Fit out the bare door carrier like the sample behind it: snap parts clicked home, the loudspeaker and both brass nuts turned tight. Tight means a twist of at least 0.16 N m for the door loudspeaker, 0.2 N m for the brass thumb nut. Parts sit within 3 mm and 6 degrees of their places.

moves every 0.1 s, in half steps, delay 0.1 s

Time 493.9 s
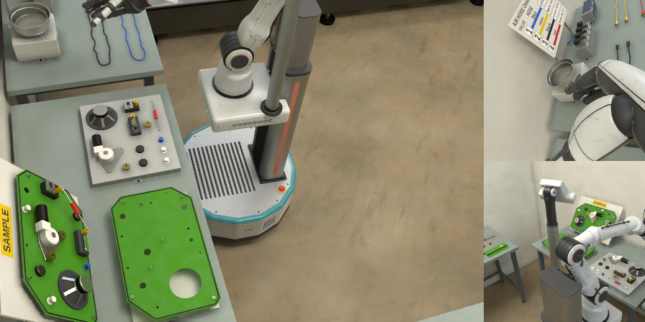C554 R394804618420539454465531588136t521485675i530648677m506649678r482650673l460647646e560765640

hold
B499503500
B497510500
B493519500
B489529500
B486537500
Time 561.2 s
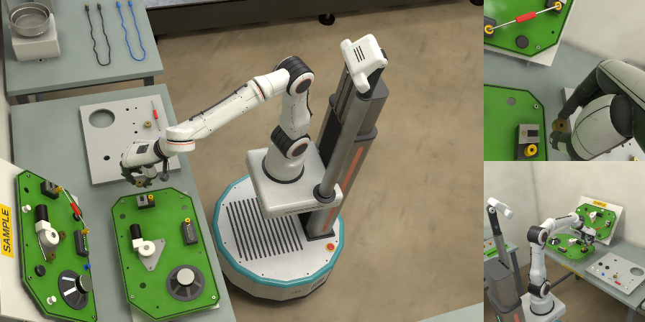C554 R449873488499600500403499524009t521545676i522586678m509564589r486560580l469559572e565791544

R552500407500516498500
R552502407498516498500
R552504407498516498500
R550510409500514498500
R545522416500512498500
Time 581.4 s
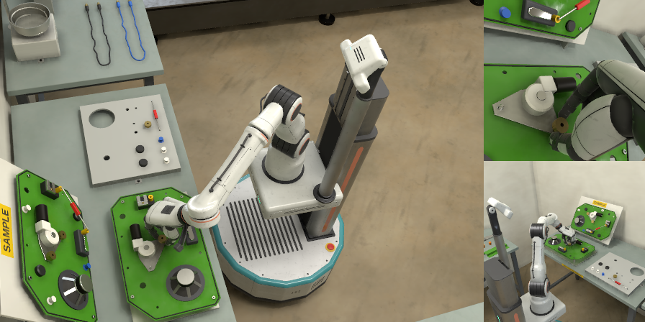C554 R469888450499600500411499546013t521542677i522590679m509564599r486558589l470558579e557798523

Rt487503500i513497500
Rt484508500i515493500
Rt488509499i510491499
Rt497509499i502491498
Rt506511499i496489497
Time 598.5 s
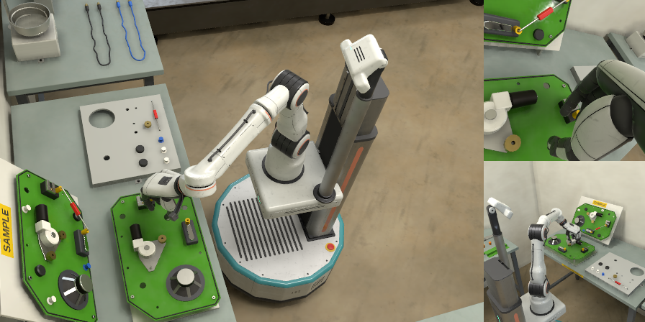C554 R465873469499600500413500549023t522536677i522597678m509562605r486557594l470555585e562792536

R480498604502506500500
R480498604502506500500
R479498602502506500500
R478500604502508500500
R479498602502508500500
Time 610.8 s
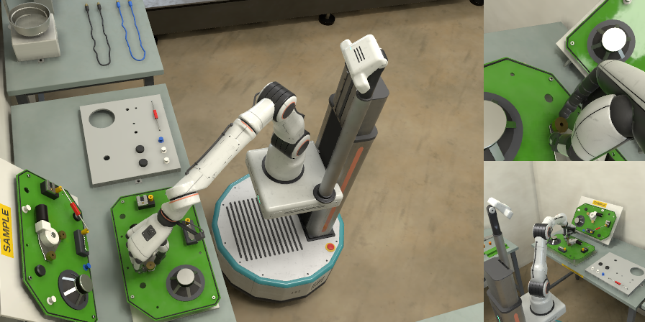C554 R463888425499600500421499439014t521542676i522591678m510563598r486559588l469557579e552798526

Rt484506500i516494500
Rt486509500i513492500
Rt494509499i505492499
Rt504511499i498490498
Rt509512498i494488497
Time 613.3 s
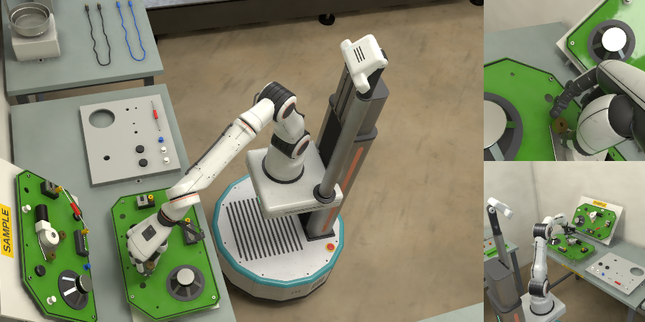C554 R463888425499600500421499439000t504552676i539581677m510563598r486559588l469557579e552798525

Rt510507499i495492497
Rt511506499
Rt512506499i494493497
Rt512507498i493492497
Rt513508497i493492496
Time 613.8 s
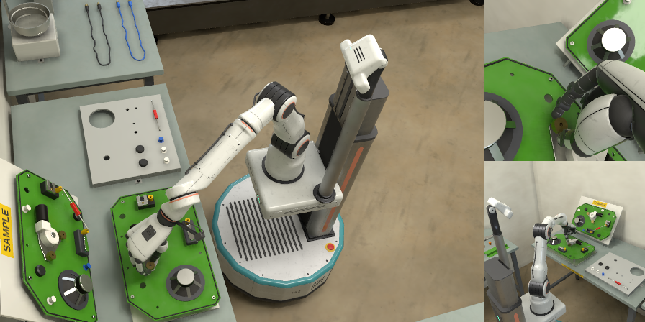C554 R463888426499600500421499439002t509549676i534583678m510563598r486559588l469557579e552798526

Rt512510497i493491496
Rt512511496i495490496
Rt511512496i496489496
hold
Rt503499500i498502500
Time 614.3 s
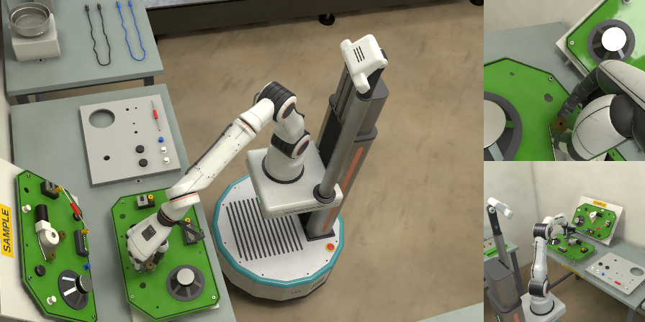C554 R462888426499600500421499439008t521545676i523587678m510563598r486559588l469557579e552798526

Rt501496500i499505500
Rt499496500i500504500
Rt494498500i506502500
Rt487502500i513498500
Rt483507500i515493500
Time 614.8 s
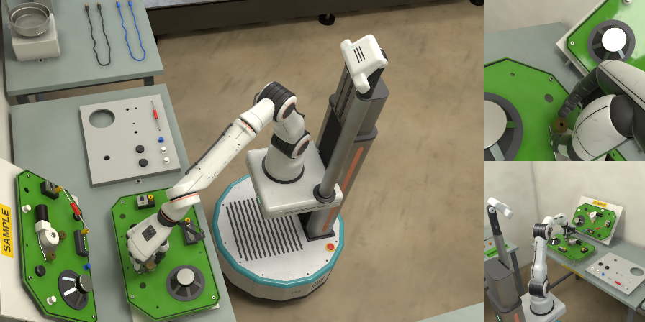C554 R463888425499600500421499439014t514542676i530591678m510563598r486559588l469557579e552798525

Rt487509500i511491500
Rt496510499i503491499
Rt506511499i497490498
Rt509512498i494488497
Rt511507500i495492498
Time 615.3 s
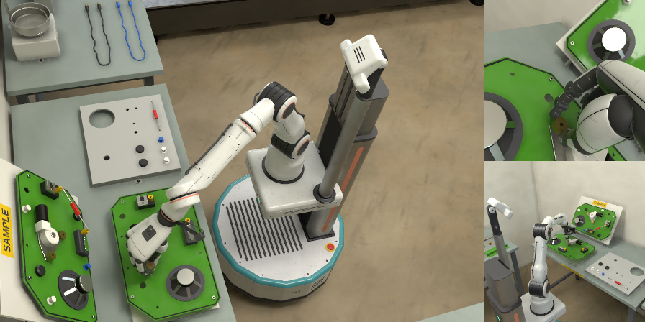C554 R463888426499600500421499439000t505553676i538580678m510563598r486559588l469557579e552798525

Rt511506499i495493497
Rt511506499i495493497
Rt511507497i494492496
Rt512508497i493492496
Rt513509497i493492496
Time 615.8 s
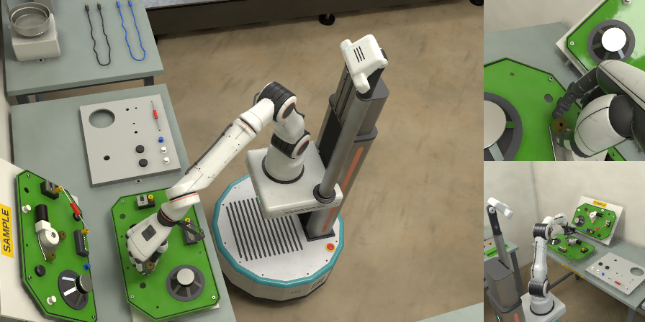C554 R463888426499600500421499439003t510549676i533584678m510563598r486559588l469557579e552798526

Rt512510497i493491496
Rt511511496i495489496
Rt510512496i497488496
Rt504500500i498501500
Rt502497500i499504500
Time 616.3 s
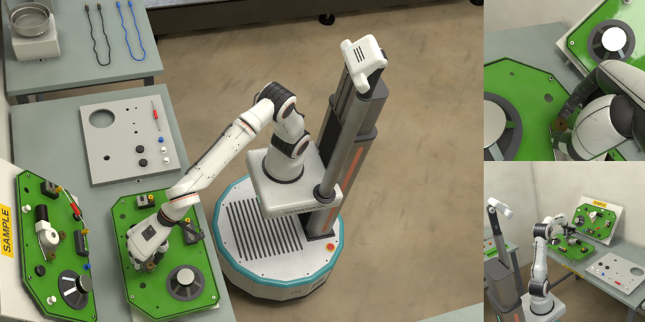C554 R462888426499600500421499439009t520545676i523587678m510563598r486559588l469557579e552798526

Rt501496500i500505500
Rt496497500i503503500
Rt489501500i510499500
Rt484506500i515494500
Rt485509500i514492500
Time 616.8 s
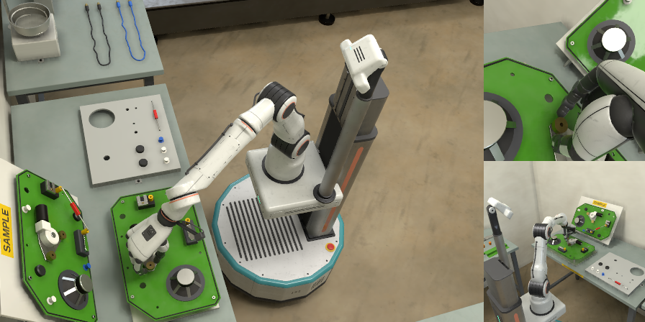C554 R463888425499600500421499439012t510543677i533590678m510563598r486559588l469557579e552798525

Rt493509499i507492499
Rt502510499i499491498
Rt508512498i494488497
Rt509511498i494489497
Rt510507499i495492498
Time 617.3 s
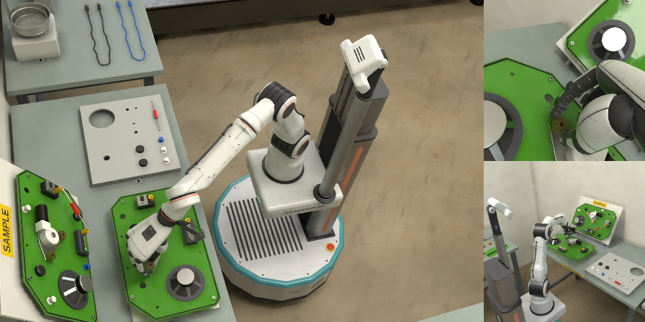C554 R463888425499600500421499439000t505553676i538580677m510563598r486559588l469557579e552798525

Rt511506499i495493497
Rt512506499i494493497
Rt512507498i493493497
Rt512508497i493492496
Rt513510496i494491496
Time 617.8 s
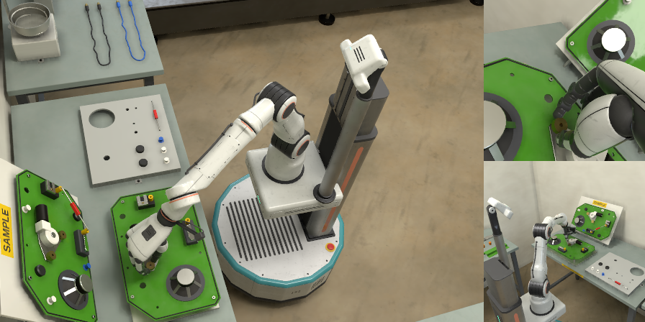C554 R463888425499600500421499439004t511548677i531585678m510563598r486559588l469557579e552798526

Rt512511496i495490496
R502498502t511512496i496489496
R502498502
Rt503498500i498503500
Rt501496500i499505500
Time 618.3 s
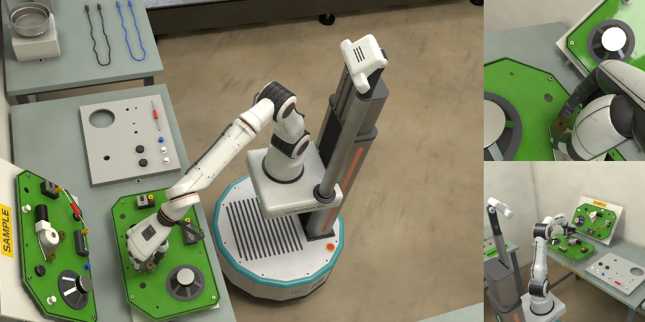C554 R462888426499600500421499439010t521544676i522588678m510563598r486559588l469557579e552798526

Rt499496500i502504500
Rt492499500i507501500
Rt485504500i513497500
Rt484508500i515493500
Rt489509500i510492500
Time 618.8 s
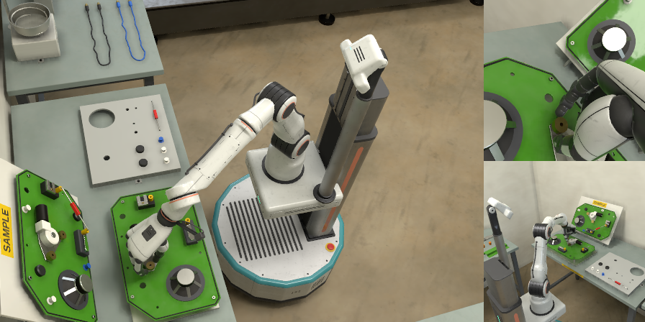C554 R463888426499600500421499439011t509543676i533589678m510563598r486559588l469557579e552798525

Rt498510499i502491499
Rt507511499i496489498
Rt510512498i494488497
Rt510507500i495492498
Rt510506499i495493497
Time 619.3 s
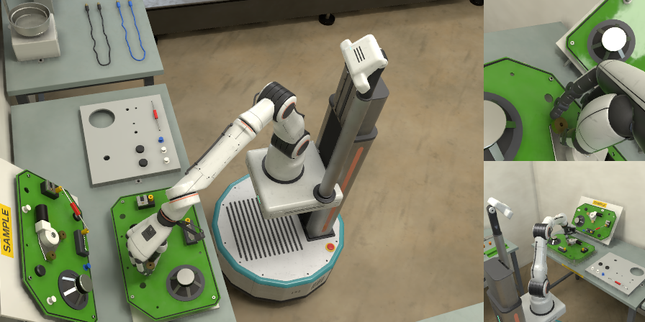C554 R463888426499600500421499439000t506553676i537581678m510563598r486559588l469557579e552798525

Rt511506499i495493497
Rt512507497i494493496
Rt512508497i493492496
Rt513509497i493491496
Rt513510496i494490496
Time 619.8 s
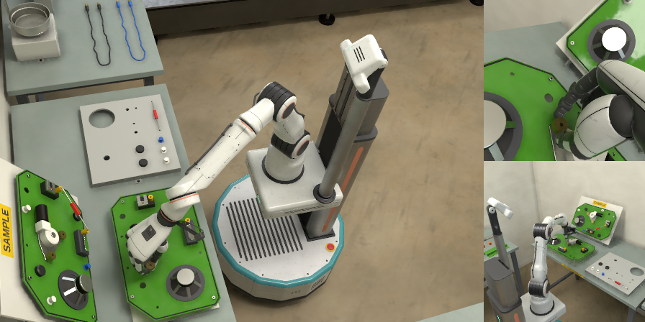C554 R462888426499600500421499439006t513547676i529586678m510563598r486559588l469557579e552798525

Rt512512496i495489496
Rt510513496
Rt504499500i498501500
Rt502496500i499504500
Rt500496500i500505500
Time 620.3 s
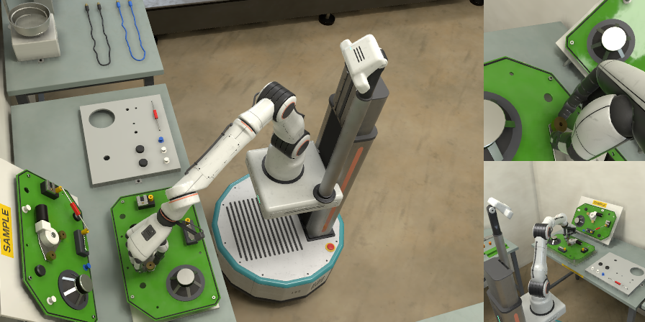C554 R462888426499600500421499439010t521544676i522589678m510563598r486559588l469557579e552798526

Rt495498500i505502500
Rt488502500i511499500
Rt484507500i515494500
Rt486509500i513492500
Rt494509499i505491499
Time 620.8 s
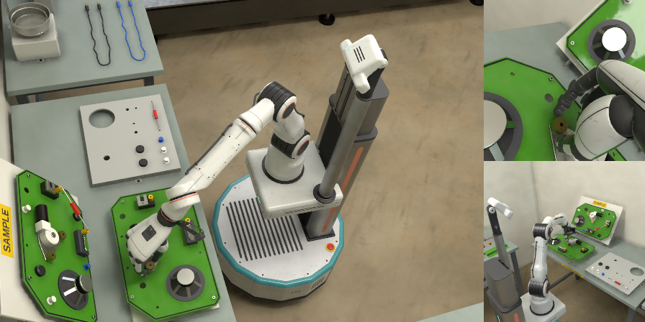C554 R463888426499600500421499439006t504547677i539586678m510563598r486559588l469557579e552798525

Rt504510499i498490498
Rt509512498i494488497
Rt511508500i495491498
Rt510507499i495492497
Rt511507499i495493497
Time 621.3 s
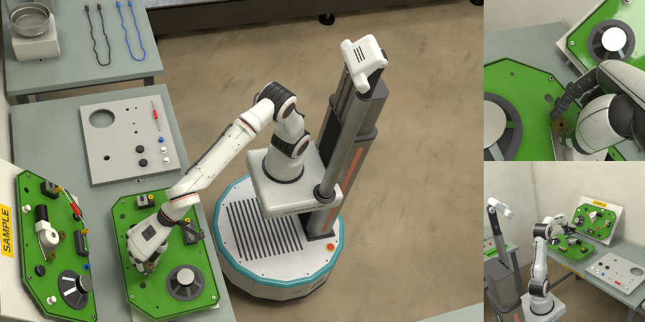C554 R463888426499600500421499439000t506552676i537581678m510563598r486559588l469557579e552798525

Rt511507498i494493497
Rt512507497i493492496
Rt513508497i493492496
Rt514510497i493491496
Rt513511496i494490496
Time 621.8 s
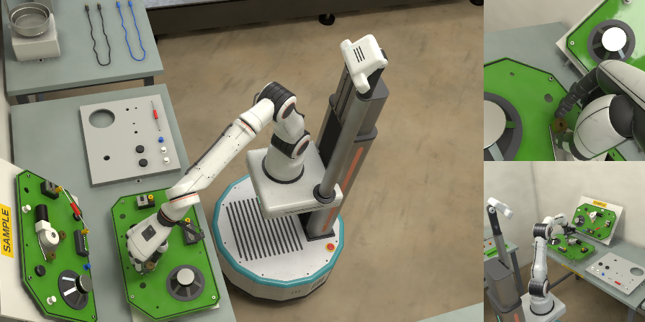C554 R462888426499600500421499439007t515546677i528587678m510563598r486559588l469557579e552798525

Rt510512496i496489496
Rt503500500i497500500
Rt501497500i499503500
Rt501496500i500505500
R502498502t498497500i503503500
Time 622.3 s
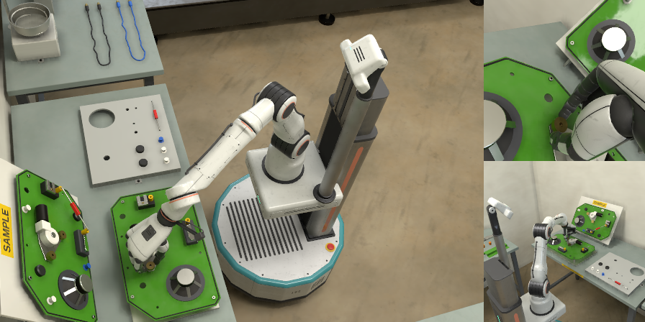C554 R463888426499600500421499439013t521543676i522590678m510563598r486559588l469557579e552798526

Rt491500500i509500500
Rt485505500i514495500
Rt484509500i514492500
Rt491509499i508492499
Rt500510499i500491499
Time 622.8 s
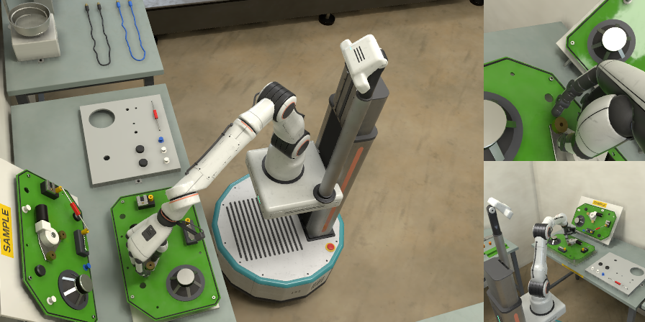C554 R463888426499600500421499439003t503549677i540584678m510563598r486559588l469557579e552798525

Rt507511498i495489497
Rt509511499i494488497
Rt510507499i495492497
Rt511506499i495492497
Rt512506499i494492497
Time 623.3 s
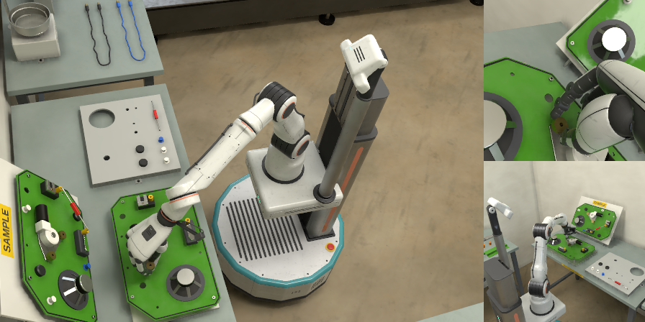C554 R463888426499600500421499439000t506552676i536582678m510563598r486559588l469557579e552798526

Rt512507498i493492496
Rt512508497i493492496
Rt512509496i493491496
Rt512511496i495489496
Rt511512496i496489496
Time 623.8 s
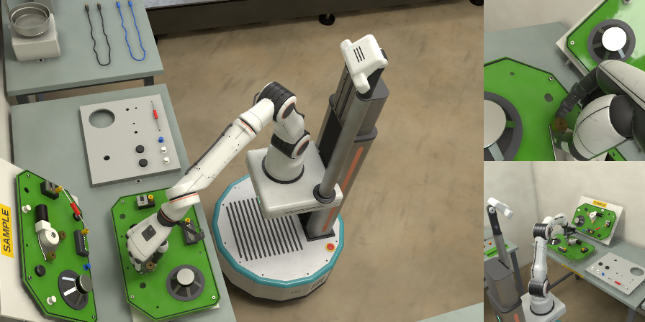C554 R462888426499600500421499439007t517546676i526587678m510563598r486559588l469557579e552798526

hold
Rt503498500i498502500
Rt501496500i499505500
Rt499496500i500504500
Rt494498500i506502500
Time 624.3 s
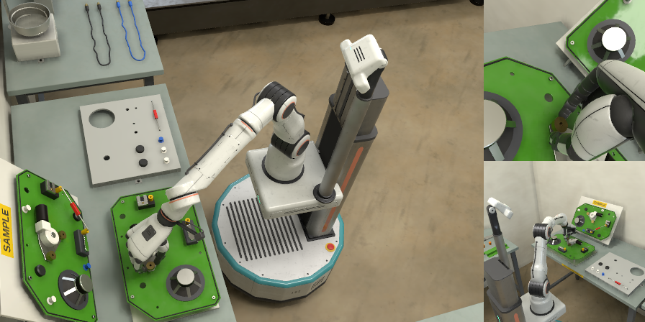C554 R463888426499600500421499439013t522543676i522591678m510563598r486559588l469557579e552798526

Rt486502500i512497500
Rt483507500i515493500
Rt487509500i511492500
Rt497510499i504492499
Rt505511499i497490498
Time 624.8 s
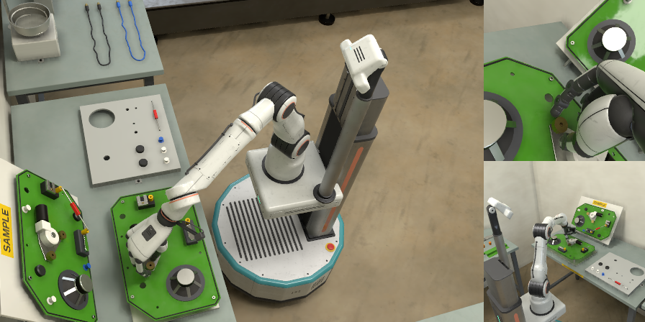C554 R463888426499600500421499439004t503549677i540584678m510563598r486559588l469557579e552798525

Rt509512498i494488497
Rt511507500i495491498
Rt510506499i495492497
Rt511506499i495492497
Rt511507498i494492496
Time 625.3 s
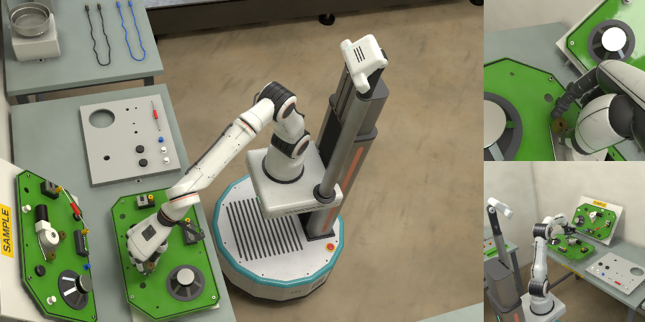C554 R462888426499600500421499439000t507551677i536582678m510563598r486559588l469557579e552798526

Rt512508497i493492496
Rt513509497i493491496
Rt512510496i493490496
Rt511511496i494489496
Rt510512496
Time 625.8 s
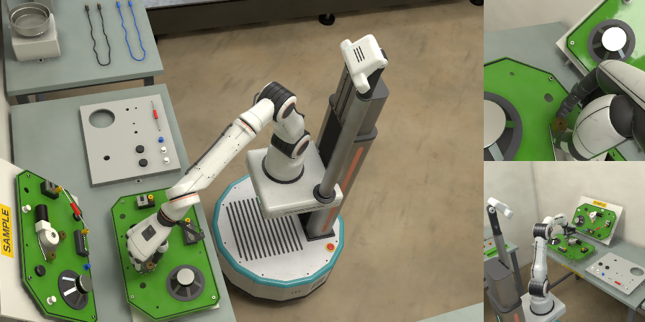C554 R462888426499600500421499439008t517546676i526587678m510563598r486559588l469557579e552798526

Rt504500500i498501500
Rt501497500i499504500
Rt501496500i500505500
Rt497497499i504503499
Rt489501500i510499500
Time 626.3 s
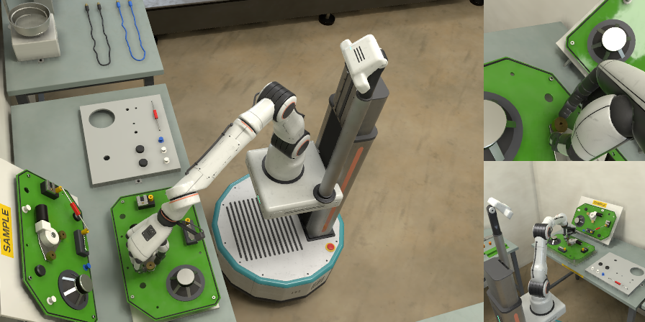C554 R463888426499600500421499439015t521541676i523592678m510563598r486559588l469557579e552798526

Rt484506500i515495500
Rt485509500i514492500
Rt493509499i507492499
Rt502510499i499490498
Rt508512499i494488498
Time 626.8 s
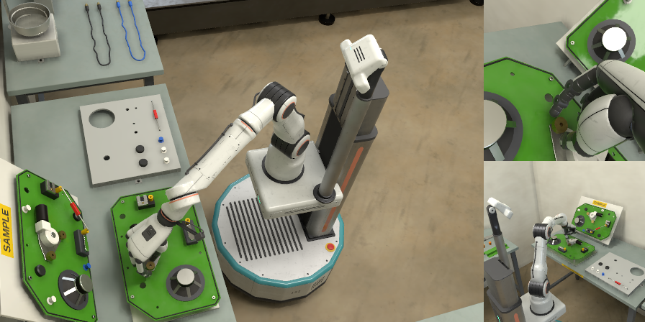C554 R463888426499600500421499439000t504552676i540581677m510563598r486559588l469557579e552798525

Rt509511499i494489498
Rt510506500i495492498
Rt511506499i495493497
Rt511506498i494493496
Rt512507497i493493496
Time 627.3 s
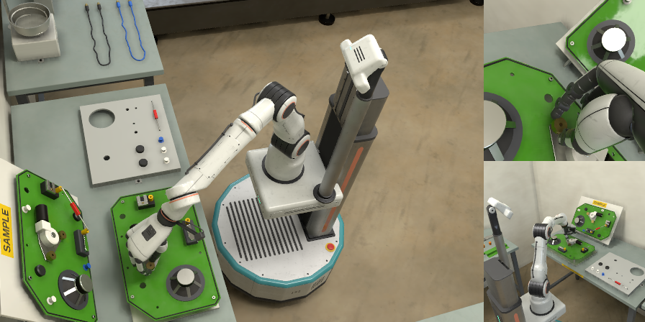C554 R463888426499600500421499439000t508551677i536582678m510563598r486559588l469557579e552798526

R502500502t512508497i493492496
Rt513509497i494491496
Rt512511496i494490496
Rt511512496i495489496
Ri498488497
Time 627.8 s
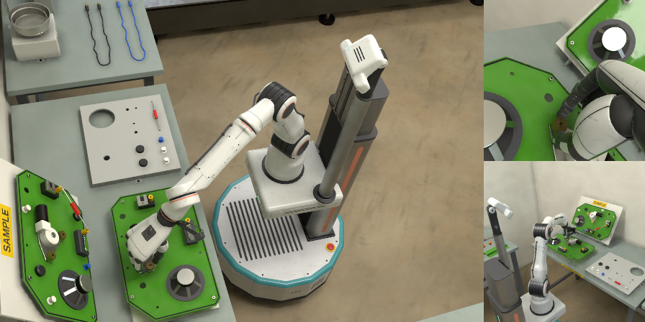C554 R462888426499600500421499439008t518545676i524587678m510563598r486559588l469557579e552798525

Rt503498500i499502500
Rt501496500i500505500
Rt499496500i502504500
Rt492499500i507501500
Rt485504500i513497500
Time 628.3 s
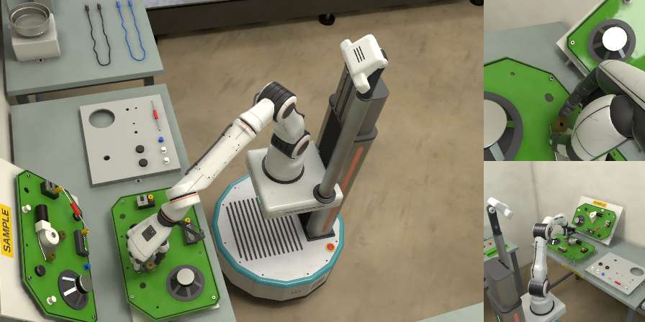C554 R463888426499600500421499439015t519541676i525592678m510563598r486559588l469557579e552798525

Rt484508500i515493500
Rt489509500i510492500
Rt498509499i502491499
Rt507511499i496489498
Rt510512498i494488496
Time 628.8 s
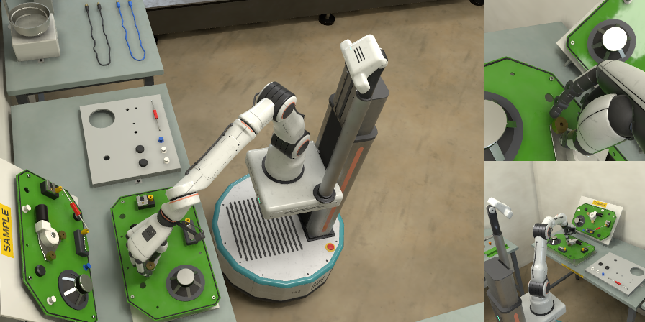C554 R463888426499600500421499439000t504552676i539581678m510563598r486559588l469557579e552798525

Rt510507499i495492497
Rt510506499
Rt511506499i495493497
Rt512507498i494493497
Rt513507497i493492496
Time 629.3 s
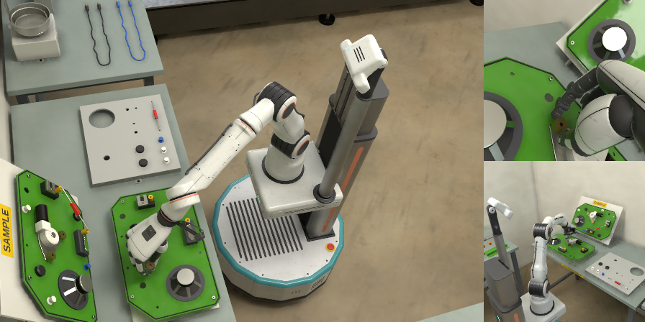C554 R463888426499600500421499439001t508551676i535583678m510563598r486559588l469557579e552798525

Rt513508497i492491496
Rt513510497i493490496
Rt512512496i495489496
Rt510513496i497488496
Rt503499500i497501500
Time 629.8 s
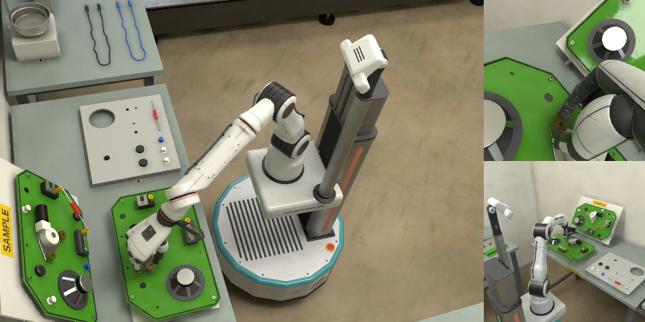C554 R462888426499600500421499439008t520545676i523587678m510563598r486559588l469557579e552798525

Rt501496500i499504500
Ri501504500
Rt495498500i505502500
Rt488502500i512499500
Rt483506500i515494500
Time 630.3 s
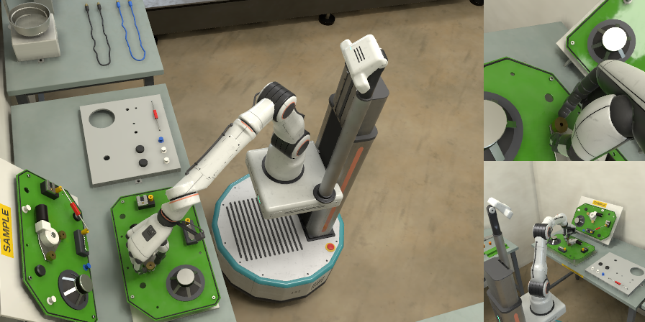C554 R463888426499600500421499439014t516542677i528591678m510563598r486559588l469557579e552798525

Rt486508500i513492500
Rt494509499i505492499
Rt504511499i498490498
Rt509512498i494488497
Rt511508500i495491498
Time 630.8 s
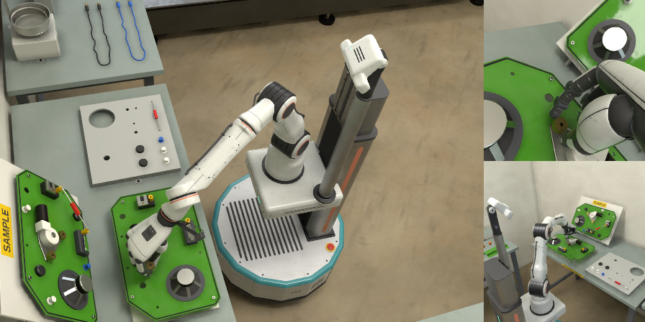C554 R463888426499600500421499439000t505553676i539581677m510563598r486559588l469557579e552798525

Rt510507499i495492497
Rt511507499i495492497
Rt512507498i494492496
Rt513508497i493492496
Rt512508497i492492496
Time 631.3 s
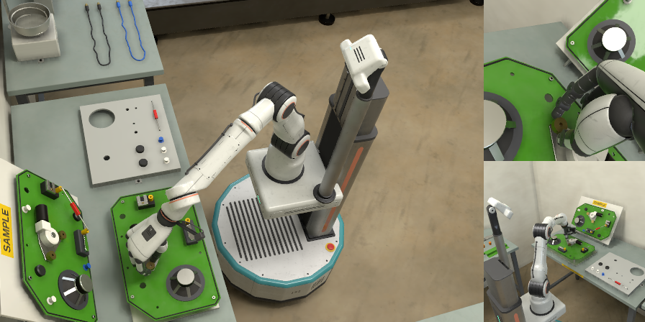C554 R462888426499600500421499439004t511549677i533584678m510563598r486559588l469557579e552798525

Rt512510496i493491496
Rt511511496i494489496
Rt510512496i496489496
Rt504500500i497501500
Rt502497500i499503500
